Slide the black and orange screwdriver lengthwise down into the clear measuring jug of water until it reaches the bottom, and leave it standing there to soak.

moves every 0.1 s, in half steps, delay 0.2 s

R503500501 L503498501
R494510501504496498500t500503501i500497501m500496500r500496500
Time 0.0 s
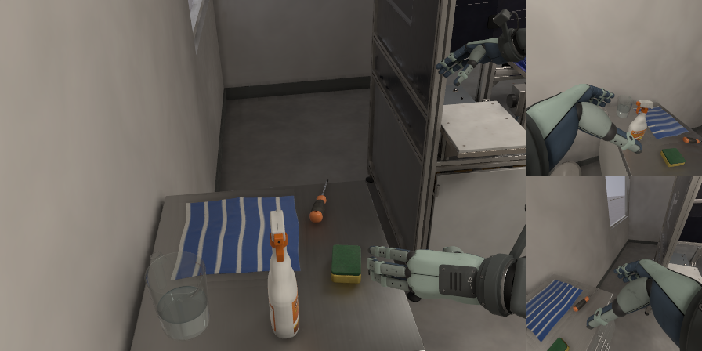C533 R591610509422563493496507600081t513490603i518589604m503589605r489590602e614571426 L540614378487549586599512508081t513510603i518411604m503411605r489410602e607602280

R479524503508492494500t500507501i500493501m500493500r500493500
R462540505513486489500t500510501i500490501m500490500r500490500
R448556508517480485500t500505500i500495500m500495500r500495500 L501500502
R439564508521478483500t500504500i500496500m500495500r500495500
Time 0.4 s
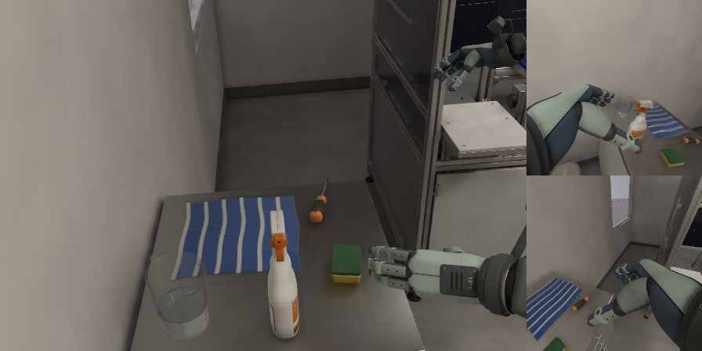C533 R588613509425566492492502600076t513495605i518583606m503584605r490584602e612571427 L540614378487549586599512508081t513510603i518411604m503411605r489410602e607602280

R436566507521478483500t500505501m500498500
R435566503521476483500t500518501i500490501m500494500r500498500e439526526
R435566503521476483500t500502500i500499500m500499500e435532523
R435566503522478485500t500510499i500494500m500496500e443532519
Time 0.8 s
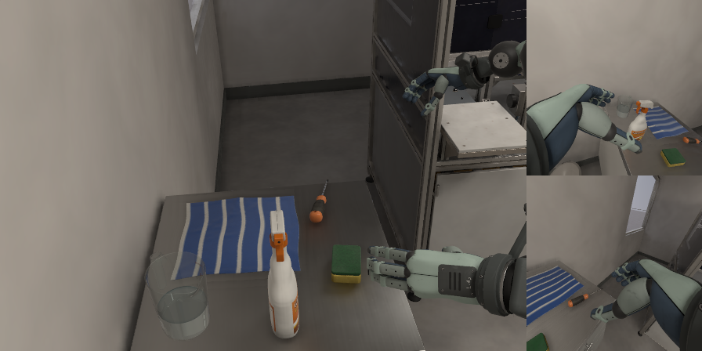C533 R574628510436576491474490596063t513502605i518578606m503578605r490578602e602574432 L539614378487549586599512508081t513510603i518411604m503411605r489410602e607602280

R435566503522478485500t500492499i500504499m500502500e457526512
R434564501521478483500e458530510
R434564501521478483500m500502500e448542508
R435564503521476483500e444550508
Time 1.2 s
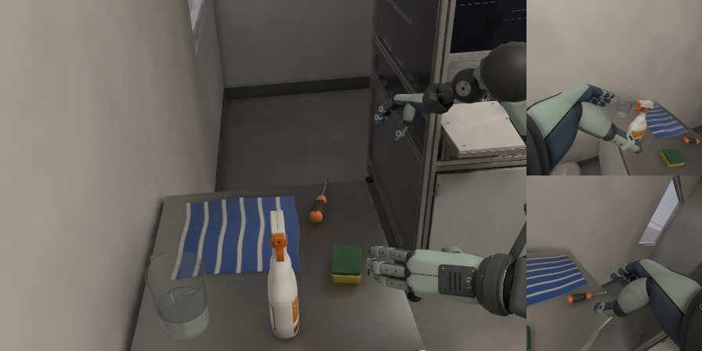C533 R559643511448585494456479587056t513507605i518574606m503576605r490578602e590581437 L539614378487549586599512508081t513510603i518411604m503411605r489410602e607602280

R437564504521476483500
R439564503522478485500
R444562503522478485500
R446560504521478483500
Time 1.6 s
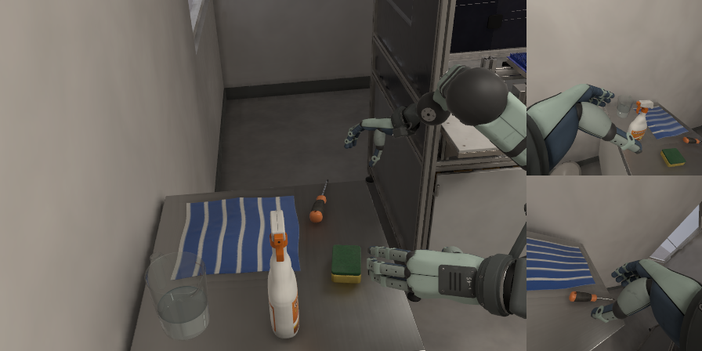C533 R542659512462593501436473572063t513502605i518577605m503578605r490578602e576594439 L539614378487549586599512508081t513510603i518411604m503411605r489410602e607602280

R451558504521478483500
R455558504522478485500e464560495
R458556505522476485500e468560498
R463556507521476483500
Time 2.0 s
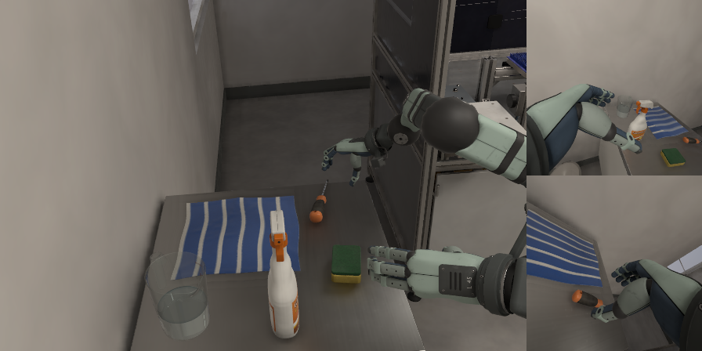C533 R532671514472596509423472557063t513501605i518577605m503578605r490578602e570602439 L540614378487549586599512508081t513510603i518411604m503411605r489410602e607602280

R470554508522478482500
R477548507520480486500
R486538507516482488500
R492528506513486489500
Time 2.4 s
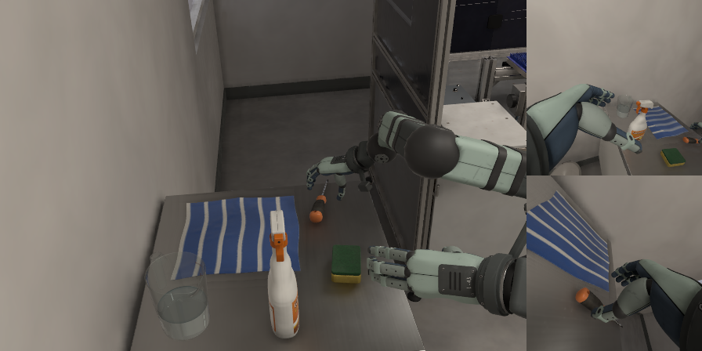C533 R524684515482596521411475538063t513501605i518577605m503578605r490578602e564614439 L539614378487549586599512508081t513510603i518411604m503411605r489410602e607602280

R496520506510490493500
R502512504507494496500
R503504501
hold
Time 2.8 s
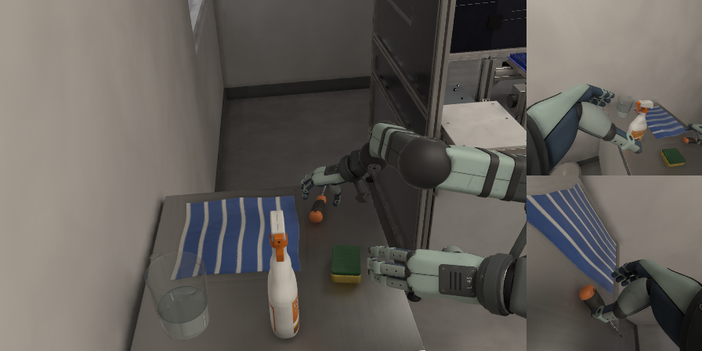C533 R522690517487595528406479527063t513501605i518577605m503578605r490578602e562620440 L540614378487549586599512508081t513510603i518411604m503411605r489410602e607602280

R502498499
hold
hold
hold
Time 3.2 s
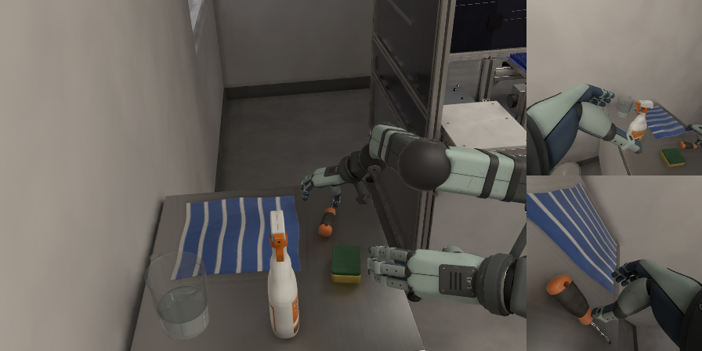C533 R522690517487595529406479526063t513501605i518577605m503578605r490578602e561621440 L540614378487549586599512508081t513510603i518411604m503411605r489410602e607602280

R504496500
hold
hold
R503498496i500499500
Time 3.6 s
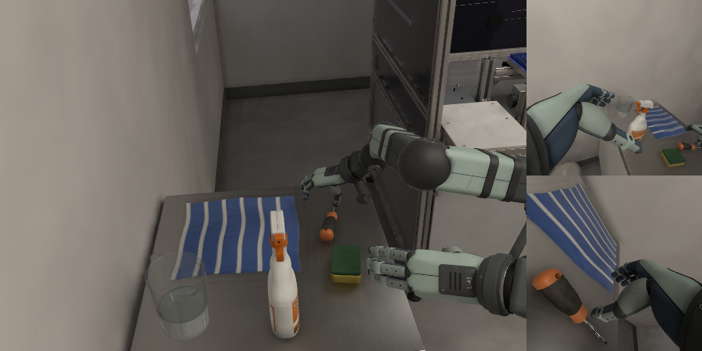C533 R522690517487595529406479526063t513501605i518577605m503578605r490578602e562621440 L539614378487549586599512508081t513510603i518411604m503411605r489410602e607602280

R508498480t500503500i500496500m500496500r500496500
R513498462t500504500i500497500m500499500
R515500450t501517500i500490501m500495500r500496500e504506449
R517504445t500501500i500499500m500498500
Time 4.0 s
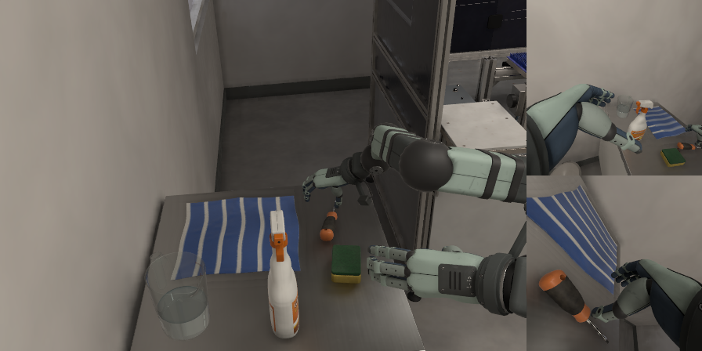C533 R523690514487595529406479526060t513503605i518575605m503576605r490576602e562621438 L539614378487549586599512508081t513510603i518411604m503411605r489410602e607602280

R515516450t500507500i500495500m500496500
R512530461t499494500i500503500m500499500e506506466
R505546482m500501500e502498495
R499550503i500503500m500501500e495498522
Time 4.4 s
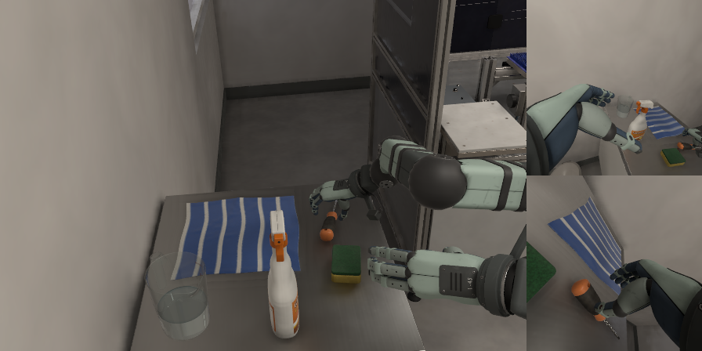C533 R526692503487595529406479526048t513511605i518570605m503572605r490573602e563622427 L540614378487549586599512508081t513510603i518411604m503411605r489410602e607602280

R496542511e495502525
R498530510e495506518
Re497506508
R503502501
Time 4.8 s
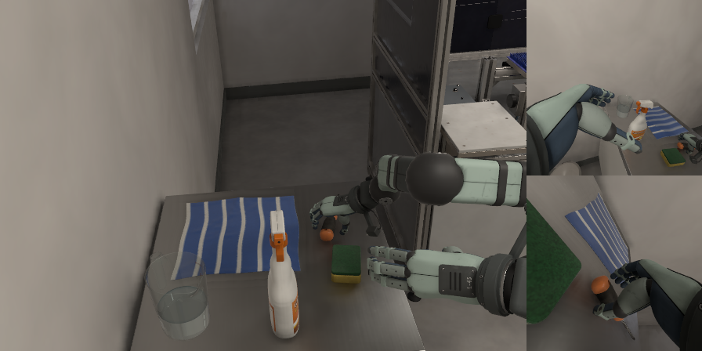C533 R525703503487595529406479527055t512506605i518573606m503573605r490573602e562622430 L539614378487549586599512508081t513510603i518411604m503411605r489410602e607602280

R502498499
hold
Rm500498500r500498500
R500502500t500503500i500496500m500495500r500495500
R498504501m500495500r500495500
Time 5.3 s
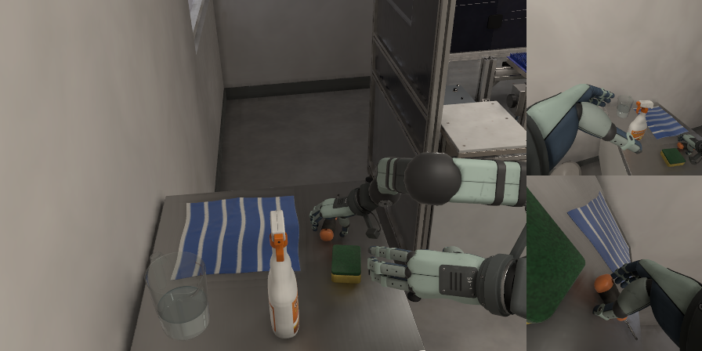C533 R526703503487595529406479526055t512506605i518573606m503573605r490573602e562622431 L540614378487549586599512508081t513510603i518411604m503411605r489410602e607602280

Ri500496500m500495500r500495500
R500502500t501502500i500496500m500495500r500495500
Rt501503500i500495500m500495500r500495500
Ri500495500m500495500r500495500
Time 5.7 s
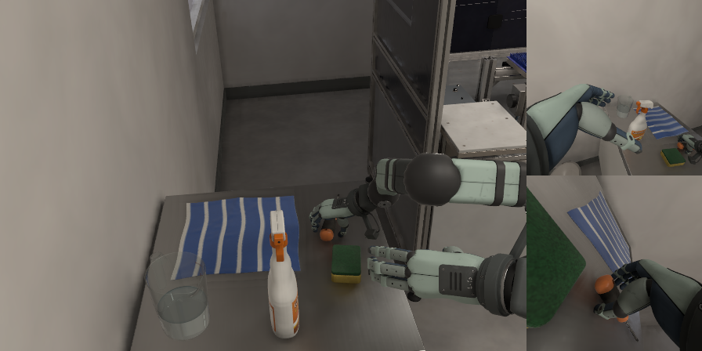C533 R525704503487595529406479526048t512508605i518569606m503568605r490568602e562623431 L540614378487549586599512508081t513510603i518411604m503411605r489410602e607602280

Rt501503500i500495500m500495500r500495500
Rt501504500i500494500m500495500r500495500
Rt501504500i500494500m500495500r500495500
Rt501505500i500494500m500495500r500495500
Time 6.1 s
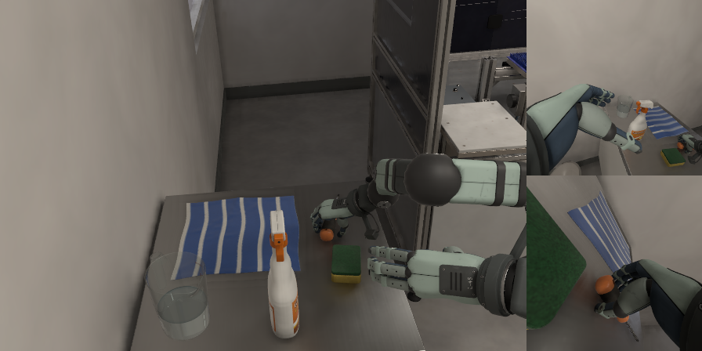C533 R525704503487595529406479526040t512509605i518563606m504562605r490562602e562623431 L540614378487549586599512508081t513510603i518411604m503411605r489410602e607602280

Rt501506500i500494500m500495500r500495500
Rt501503500i500494500m500499500r500495500
R503500501500502500500t500501500i500493500r500500499
Rt500504499i500498499m500498499r500499499
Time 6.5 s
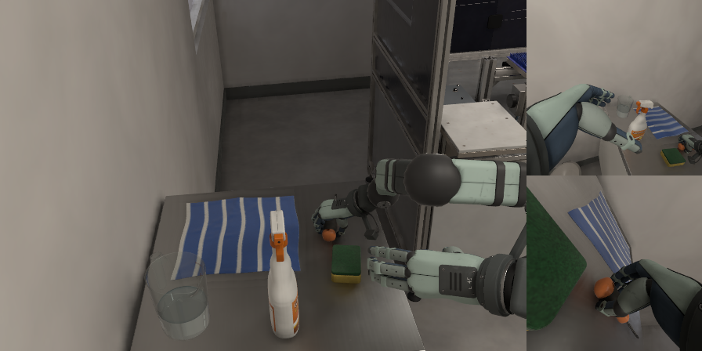C533 R525704503487595529406479526031t512513605i518556606m504557606r490556602e562623431 L540614378487549586599512508081t513510603i518411604m503411605r489410602e607602280

R504492500t502518497i500492497m500494498r500497499
R504482503t503532490i499485493m500490496
R501466502t503532490i499484493r500496499
R503452501t501527491i499487495m501489496r501495499
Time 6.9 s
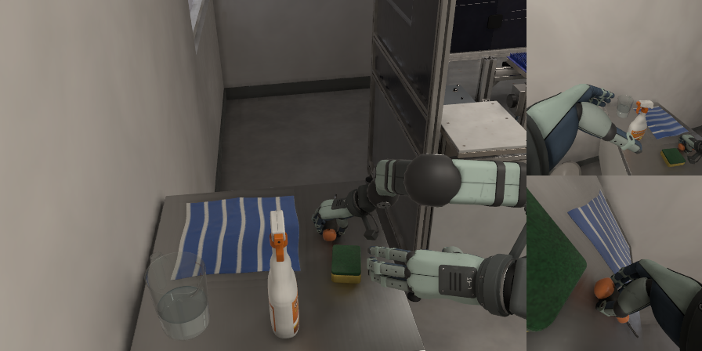C533 R525703503487595529406479527027t513515605i518552605m503556605r489555602e562622430 L539614378487549586599512508081t513510603i518411604m503411605r489410602e607602280

R502444499t501526492m501488496
R502446499t500528491i499487495
R503466501t500531489i499485494m500487495r500494498
Rt500535486i499483493m501486494
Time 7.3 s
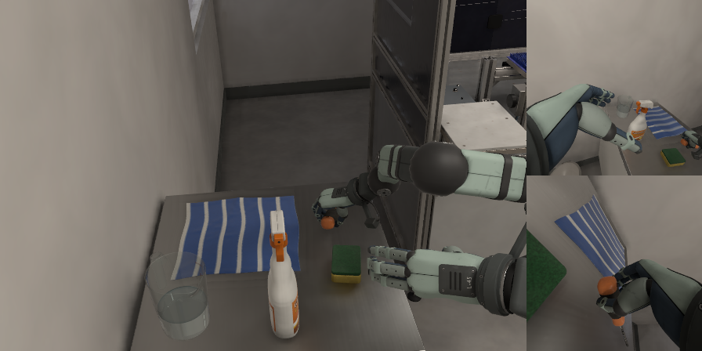C533 R525693503487595529406479527023t515517604i517550604m503556606r490554602e565614429 L540614378487549586599512508081t513510603i518411604m503411605r489410602e607602280

R501498502t500536485i500482492m501486494
hold
Ri502481492
hold
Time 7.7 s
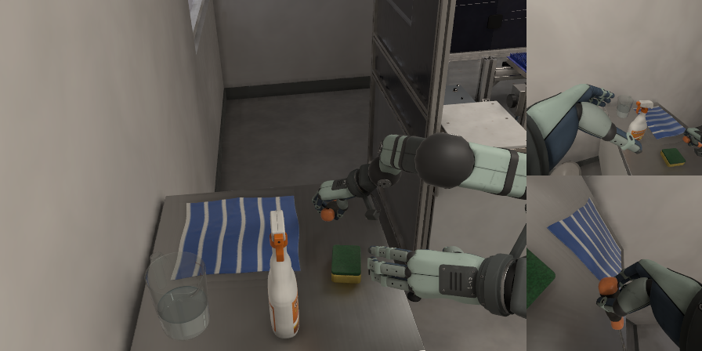C533 R525691503487595529406479527022t515518604i514550604m503555606r489552602e566613429 L539614378487549586599512508081t513510603i518411604m503411605r489410602e607602280

R499486498496498502500
R493464495491498504500t499536485i496485493
R483440488484498508500
R475420481474498511500
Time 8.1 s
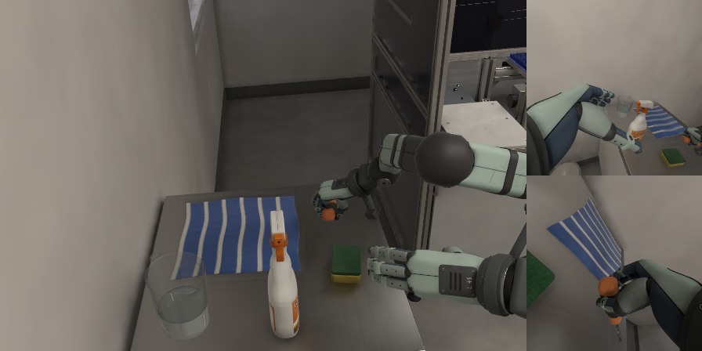C533 R524689503486595527406479527022t515517604i521548604m504555606r489553602e567610431 L539614378487549586599512508081t513510603i518411604m503411605r489410602e607602280

R468410476470498512500e527448522
R463410474470498512500i503483492
R456414470470496512500
R453418468470496512500
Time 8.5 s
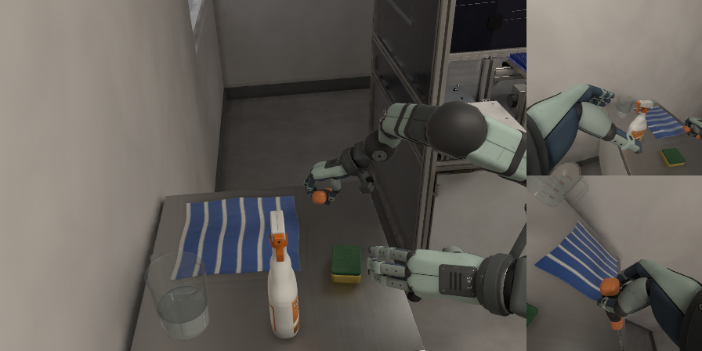C533 R519674499479597510407477530021t513518604i514549604m503554605r489553601e571601434 L540614378487549586599512508081t513510603i518411604m503411605r489410602e607602280

R449422465470498512500t499536485i499485494
R448426463473498513500
R447428460473498513500
R444432459470498512500
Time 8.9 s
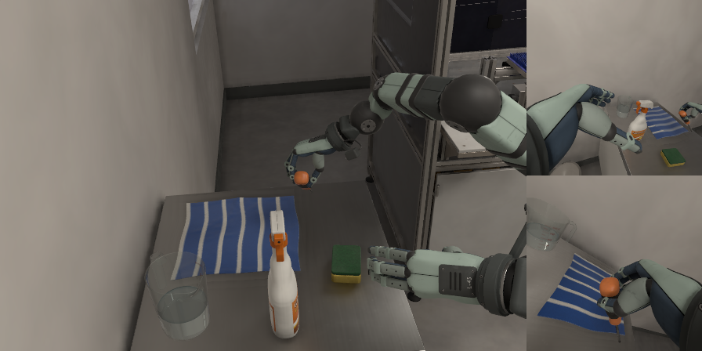C533 R506654490469594485409475533021t513518604i518549604m504555606r489554602e578591440 L539614378487549586599512508081t513510603i518411604m503411605r489410602e607602280

R440436456469496513500
R438440455470498515500e495506525
R436446456470498515500
R433450451469496513500
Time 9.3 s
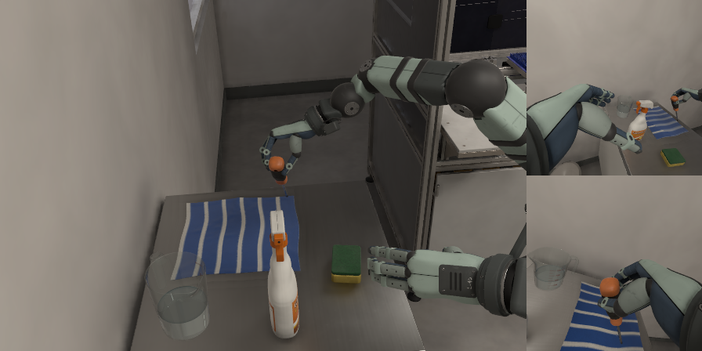C533 R494640481462586467411474537021t512518604i517549604m504555606r489554602e580589444 L540614378487549586599512508081t513510603i518411604m503411605r489410602e607602280

R433454451469498513500
R433458451470498515500
R433466451468498516500
R434472452468498516500
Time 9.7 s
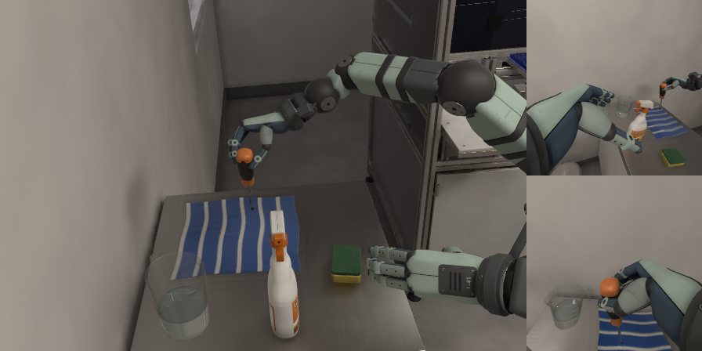C533 R479629470455571447412475541021t512518604i517549604m504555606r489554602e578592450 L539614378487549586599512508081t513510603i518411604m503411605r489410602e607602280

R436480451468498516500
R437488453467498514500
R444494459469498513500
R456500466473498513500
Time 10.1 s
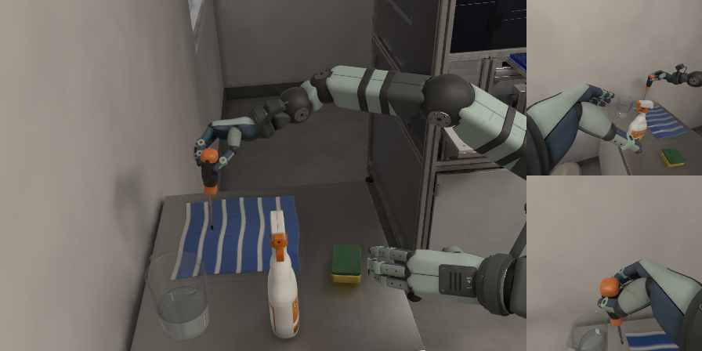C533 R463622458449551431414476545021t512518604i517549604m504555606r489554602e572601456 L539614378487549586599512508081t513510603i518411604m503411605r489410602e607602280

R469502473478498511500m500486493r501494498
R480502483484500508500
R490502489491500504500
R500500496496500502500
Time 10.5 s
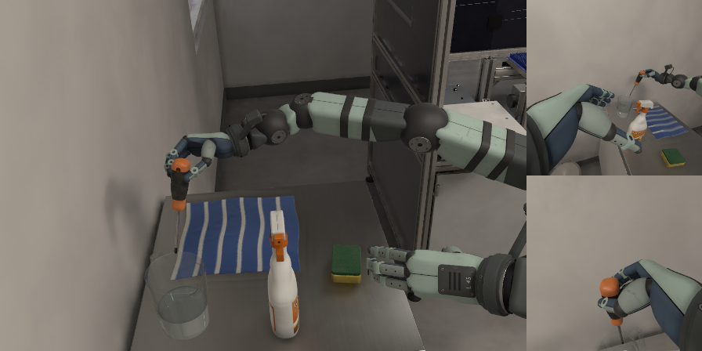C533 R451621450447529420415478548021t512518604i517549604m503555605r489554602e565619461 L539614378487549586599512508081t513510603i518411604m503411605r489410602e607602280

hold
hold
hold
hold
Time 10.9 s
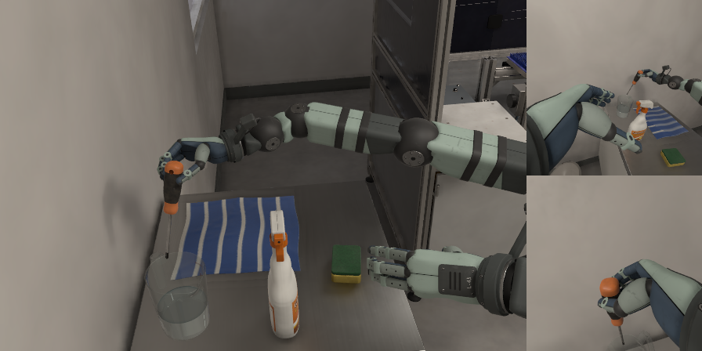C533 R449622449447527420416478549021t512518604i517549604m503555605r489554602e564623462 L540614378487549586599512508081t513510603i518411604m503411605r489410602e607602280

R507520496
R506542495500502500500
R505558493500502496500
R505570491501502493500
R505578493500502496500
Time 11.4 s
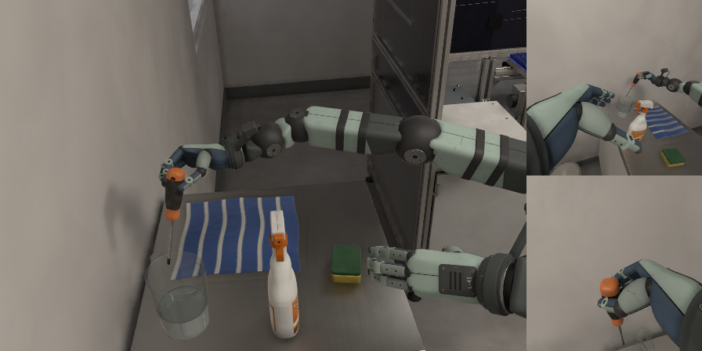C533 R450626449446527420416478550021t512518604i517549604m503555605r489554602e564620460 L539614378487549586599512508081t513510603i518411604m503411605r489410602e607602280

R505578497497502499500
R507576501496502502500
R508576503496500504500
R505568502496500504500
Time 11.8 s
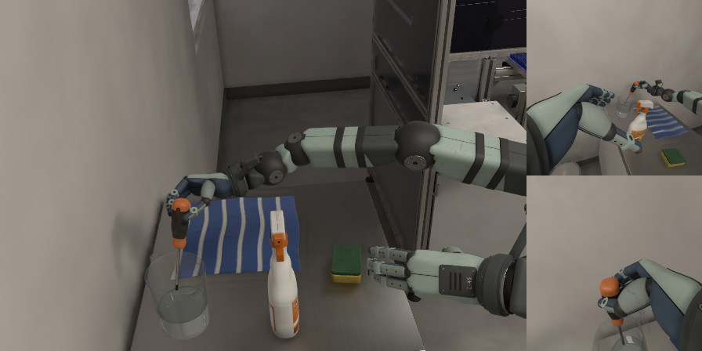C533 R449643447446528421416481551021t512518604i517549604m503555605r489554602e563623458 L539614378487549586599512508081t513510603i518411604m503411605r489410602e607602280

R505560502497500504500
R507544501497500504500
R507532501496500502500
R505520502
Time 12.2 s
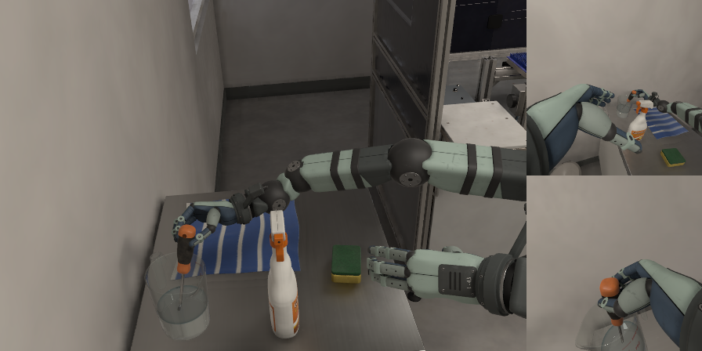C533 R450660448445524420417480551021t512518604i517549604m503555605r489554602e561634459 L539614378487549586599512508081t513510603i518411604m503411605r489410602e607602280

R504512500
hold
R505502497
R504502498500500500500
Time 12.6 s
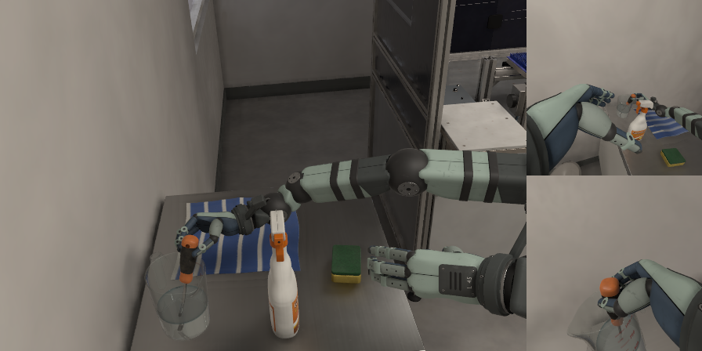C533 R450664448445523420417480552021t512518604i517549604m503555605r489554602e561638459 L540614378487549586599512508081t513510603i518411604m503411605r489410602e607602280

R504502498
Rt499527491i500489496m500489495r501496499
R504502498500500500500t499510498i500496499m500496499r500499500
R504502498t500499500i500501500m500501500r500501500
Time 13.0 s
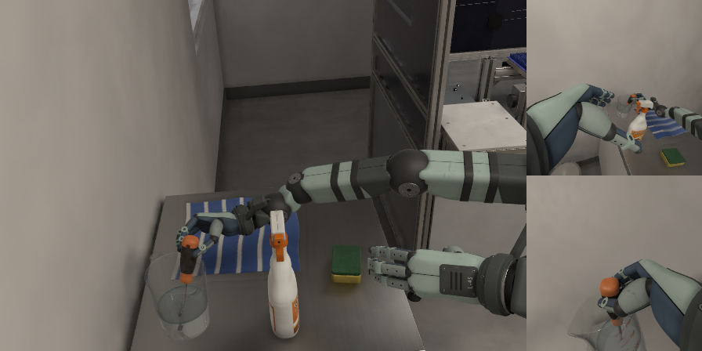C533 R450664448445522420417480552021t512518604i517549604m503555605r489554602e561638459 L540614378487549586599512508081t513510603i518411604m503411605r489410602e607602280

hold
Ri500501500m500501500r500501500
Rt499500500i500502500r500501500
Rt499498499i500504500m500503499r500503500
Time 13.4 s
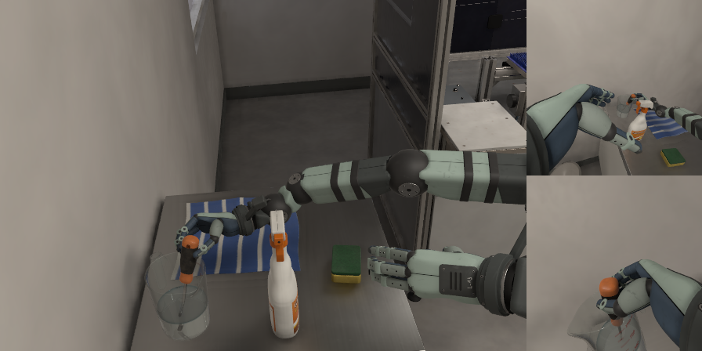C533 R450664448445522420417480552025t513515604i517549604m503557606r490555602e561638459 L540614378487549586599512508081t513510603i518411604m503411605r489410602e607602280

Rt499496499i500511500m500507499r500507500
Rt500494500i500518501m500511499r500510500
Rt500493501i500522500m500511500r500511500
Rt501492501i499523499m500513500r500511500
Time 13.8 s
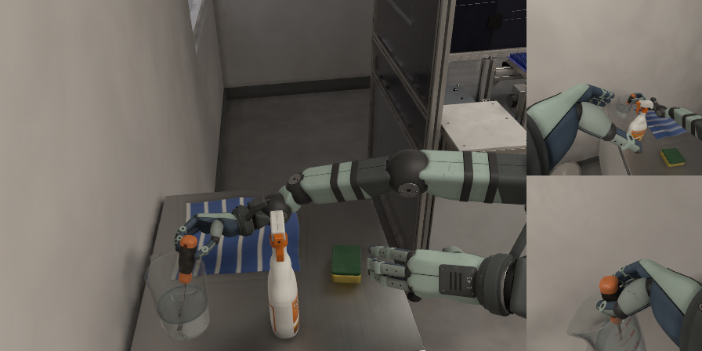C533 R450665448445522420417480552034t512513604i518556604m503562605r489560602e561638459 L540614378487549586599512508081t513510603i518411604m503411605r489410602e607602280

Rt501492500i499521497m500511499r500510500
Rt500496500i500504500m500505500r500507500
Ri501495501
Ri501492502m500498501
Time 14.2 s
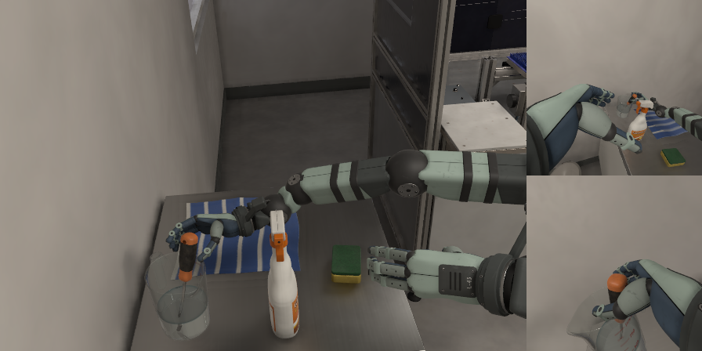C533 R450665448445522420417480552065t513503604i517584603m503578605r489575602e561638459 L540614378487549586599512508081t513510603i518411604m503411605r489410602e607602280

R510492506e498494496
R516486514
R523476524
R528470535
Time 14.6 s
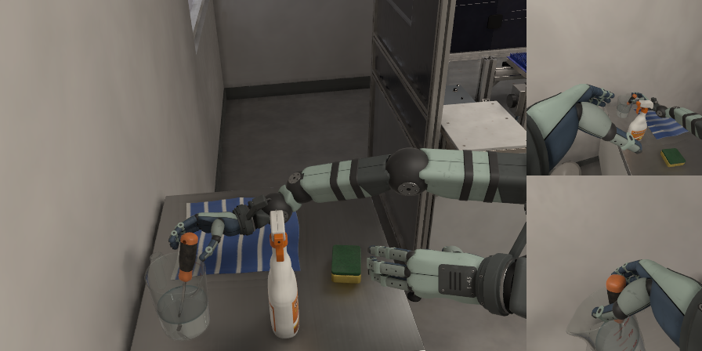C533 R451664449445522420417480552061t512503604i518576605m503576605r489576602e561637459 L539614378487549586599512508081t513510603i518411604m503411605r489410602e607602280

R531458540
R533450544
R536446545
R534444541
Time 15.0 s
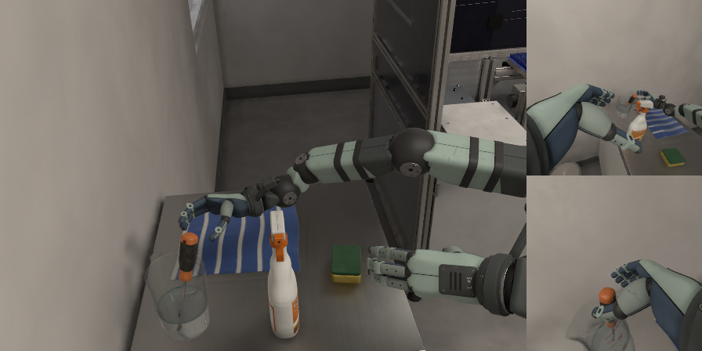C533 R456657457444522420417480552060t512503604i518576605m503576605r489576602e562628461 L540614378487549586599512508081t513510603i518411604m503411605r489410602e607602280

R525452532
R517464521
R509482509
R505494502
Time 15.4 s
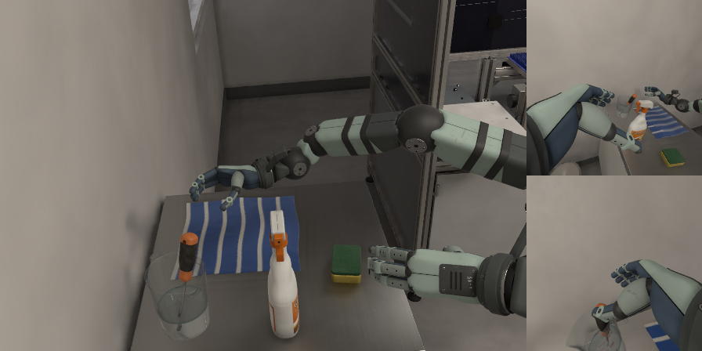C533 R462646465444522420417480552060t512503604i518576605m503576605r489576602e566618465 L540614378487549586599512508081t513510603i518411604m503411605r489410602e607602280

hold
hold
hold
hold
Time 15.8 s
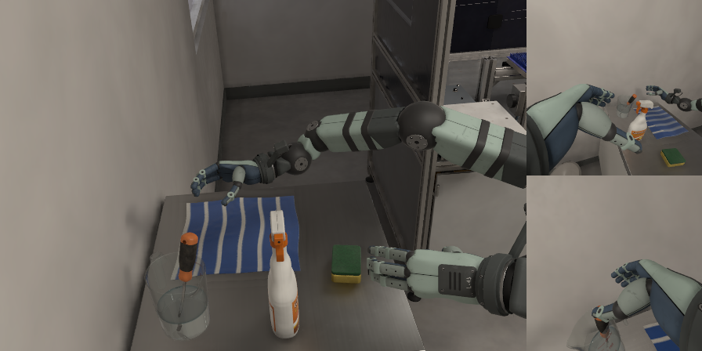C533 R463645466445522420417480552060t512503604i518576605m503576605r489576602e567616466 L539614378487549586599512508081t513510603i518411604m503411605r489410602e607602280

hold
hold
hold
hold
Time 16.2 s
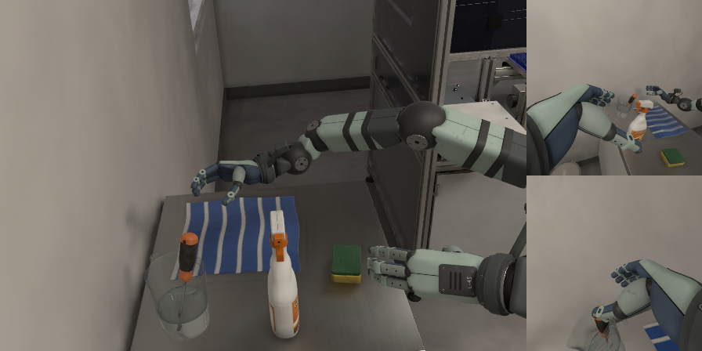C533 R463645466445522420417480552060t512503604i518576605m503576605r489576602e567616466 L540614378487549586599512508081t513510603i518411604m503411605r489410602e607602280

hold
hold
hold
hold
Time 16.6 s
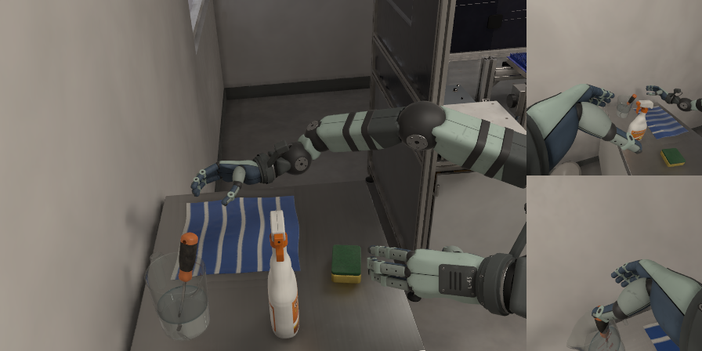C533 R463645466445522420417480552060t512503604i518576605m503576605r489576602e567616466 L540614378487549586599512508081t513510603i518411604m503411605r489410602e607602280

done
